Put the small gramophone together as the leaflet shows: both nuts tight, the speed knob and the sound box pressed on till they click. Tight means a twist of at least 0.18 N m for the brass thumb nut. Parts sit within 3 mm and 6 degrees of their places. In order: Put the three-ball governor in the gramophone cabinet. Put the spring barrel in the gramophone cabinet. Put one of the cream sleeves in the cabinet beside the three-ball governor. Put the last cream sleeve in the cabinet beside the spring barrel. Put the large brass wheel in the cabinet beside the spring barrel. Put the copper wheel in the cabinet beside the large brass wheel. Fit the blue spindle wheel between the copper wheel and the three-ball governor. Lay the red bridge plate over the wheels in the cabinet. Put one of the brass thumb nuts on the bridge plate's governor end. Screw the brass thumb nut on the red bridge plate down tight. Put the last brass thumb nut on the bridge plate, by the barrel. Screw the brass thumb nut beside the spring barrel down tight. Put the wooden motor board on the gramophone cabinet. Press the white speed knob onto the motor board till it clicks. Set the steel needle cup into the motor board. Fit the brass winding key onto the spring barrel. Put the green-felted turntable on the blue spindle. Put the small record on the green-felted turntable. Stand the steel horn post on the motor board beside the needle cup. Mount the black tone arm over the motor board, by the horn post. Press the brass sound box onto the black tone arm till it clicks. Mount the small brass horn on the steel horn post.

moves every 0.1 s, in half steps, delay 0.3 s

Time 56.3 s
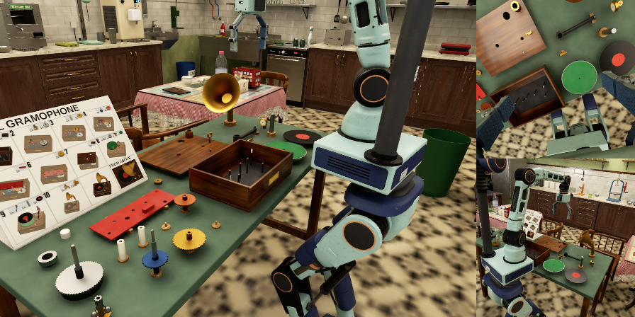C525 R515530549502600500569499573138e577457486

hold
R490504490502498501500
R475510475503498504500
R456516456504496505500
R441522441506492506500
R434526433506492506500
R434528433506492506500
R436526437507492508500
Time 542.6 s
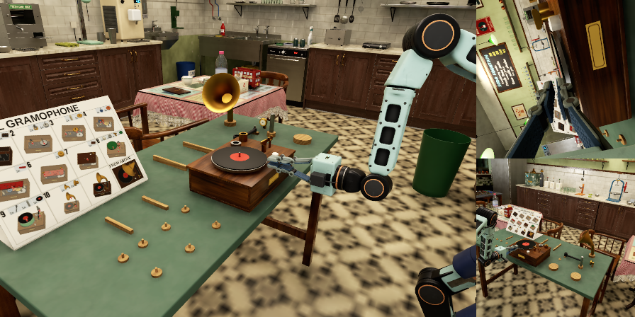C525 R536598460416507554506600496008e612511440

hold
hold
R500498500
hold
hold
hold
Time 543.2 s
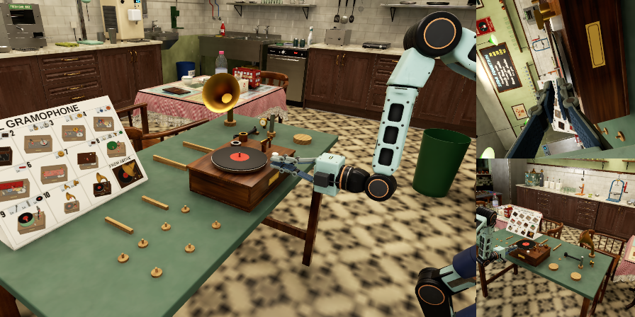C525 R538598459416507554506600496008e612510439

R506498506501496494500
R513494509502490488503
R518490514504484480500
R521490516504480475506
R526490516505480473500
R527490517505480473503
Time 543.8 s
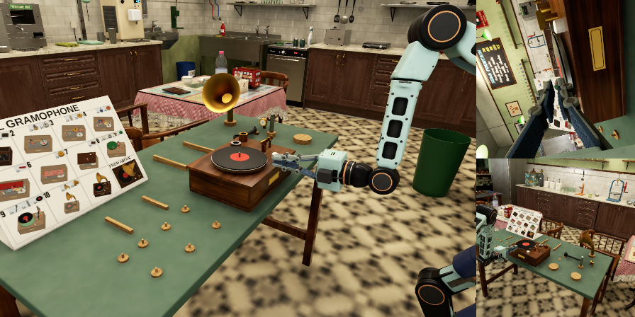C525 R540597460414512550513599498010e614506440

R526488516505480473500
R526488516505480473503
R527488517505478473500
R526490519505478473504
R526490519505480473500
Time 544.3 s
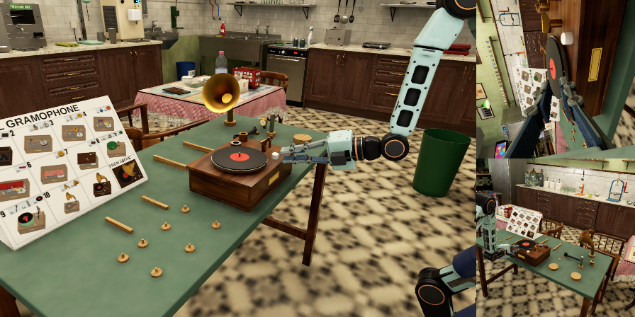C525 R547593465412532534537593508019e627489444

R523490517505480473503
R525494518505480473500
R525496518505480473503
R525500518505478473500
R525500518505478473503
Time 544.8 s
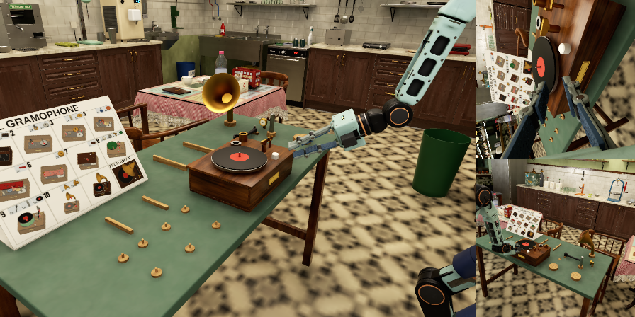C525 R554590470417552519556580522028e642475445

R526502519505480473500
R526504516505480473503
R521504511502482479500
R517502511501488485500
R513512505503490486500
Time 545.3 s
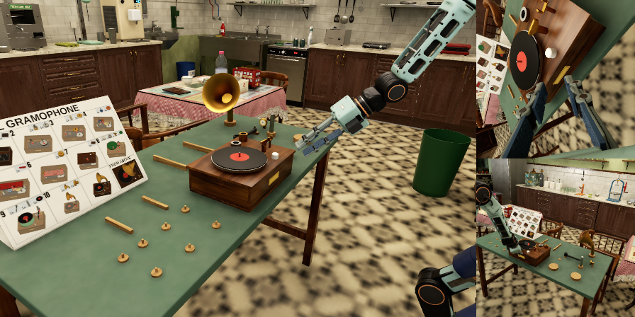C525 R561590475430571507568562538036e655470450

R511508506502490488504
R512494516505488487500
R521486525505484482500e574574603
R526496516503480477503
R526502516504478475504
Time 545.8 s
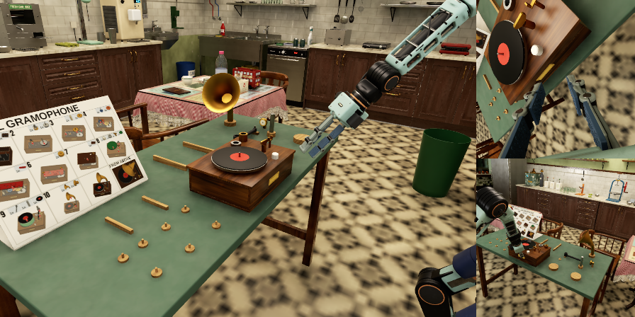C525 R565592478442581502572550548041e669476470

R526502514505478473500
R526502514505478473500
R526500516505478473500
R525500518505480473500e476522510
R525500520505480473500
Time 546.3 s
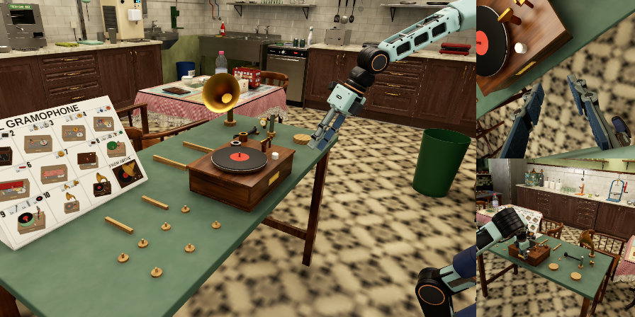C525 R572590483462592498571531564045e680491487

R527502521505480473500
R529500518506480472500
R527500517506480472500
R522500514505482478500
R515502510504488484500
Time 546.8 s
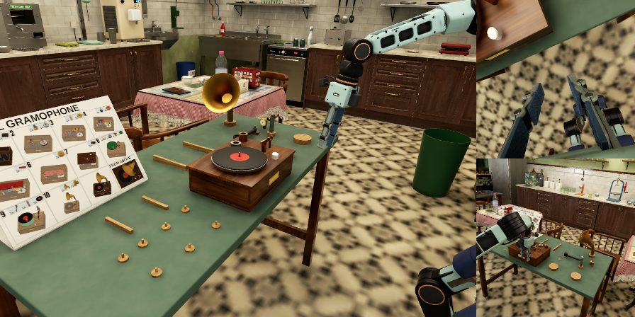C525 R579590488487599497562511578045e675496490

R508502506
R501500503502498496500
R500500500
hold
hold
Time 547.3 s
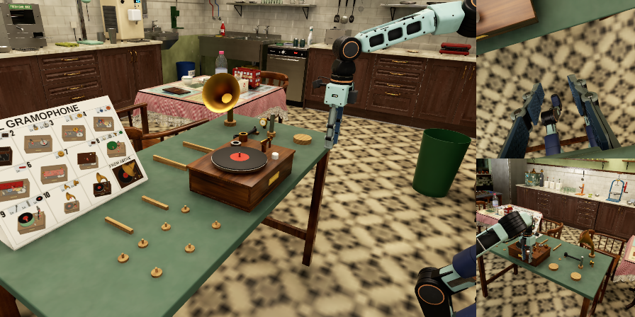C525 R583591491502600499553499585045e668497489

B501499500
B505496500
B510492500
B515487500
B520483500
B524479500
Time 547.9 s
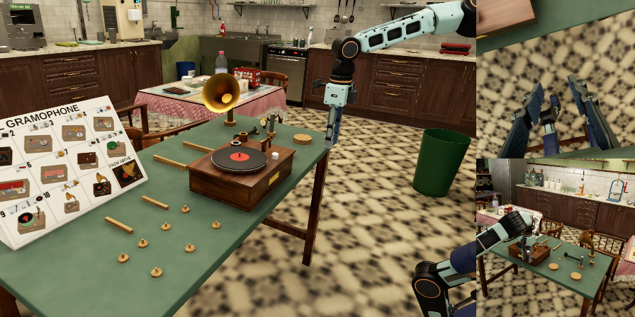C525 R583590492503600500552499585045e667497489

B528476500
B531473500
B534471500
B537468501
B540466501
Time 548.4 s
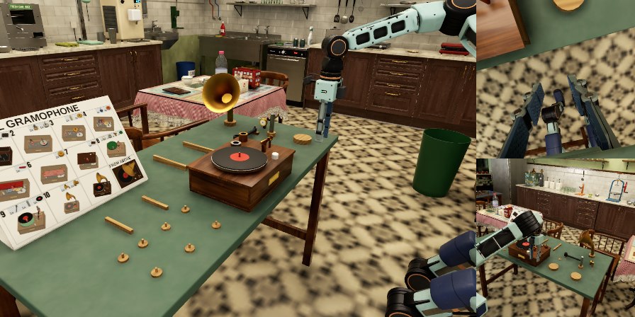C525 R578591506503600500552499585045e662497504

B542464500
B543463500
B543463500
B544463500
B544463500
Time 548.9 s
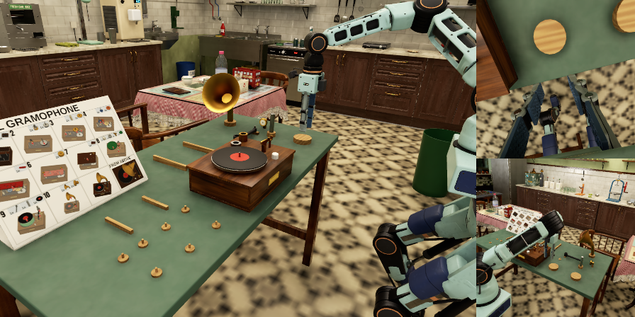C525 R569591532503600500552499585045e653497530

B543463500
B541465500
B539467500
B536470501
B533471501
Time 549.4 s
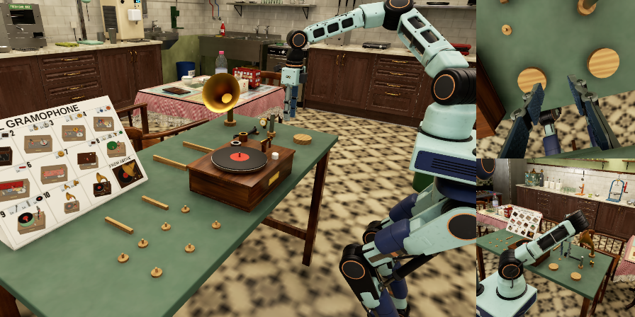C525 R558591563503600500552499585045e643497560

B530474500
B526478500
B522481500
B517485500
B513489500
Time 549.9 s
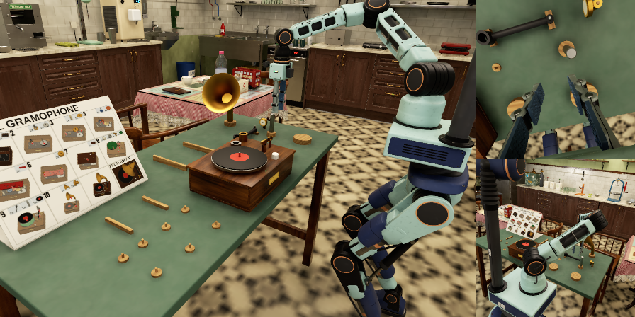C525 R550591587503600500552499585045e634497584

B509493500
hold
hold
hold
R502512501500500500489
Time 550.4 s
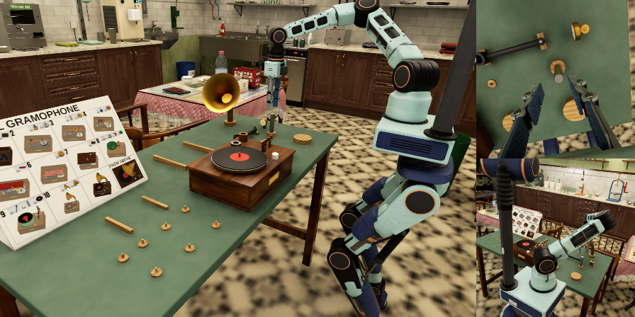C525 R546591598503600500552499585045e630497595

R504524502
R505534503
R506542501501502503500
R504546500
R504546502e496522512
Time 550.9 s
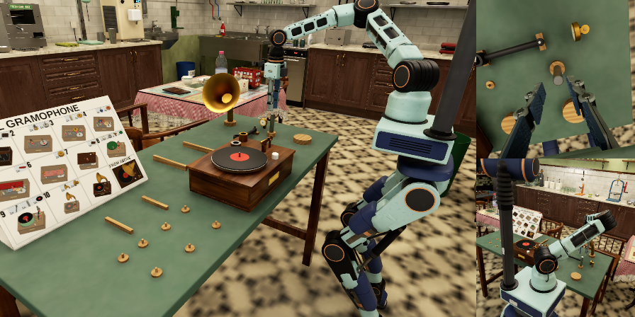C525 R546593598503600500552499585034e630498596

R501536503
R502522501
R500508500
hold
hold
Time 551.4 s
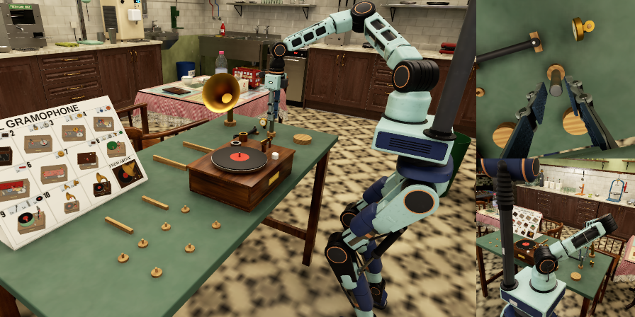C525 R547605598502600500553499585034e629502598

hold
hold
hold
R502500501
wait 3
R497500501500500500496
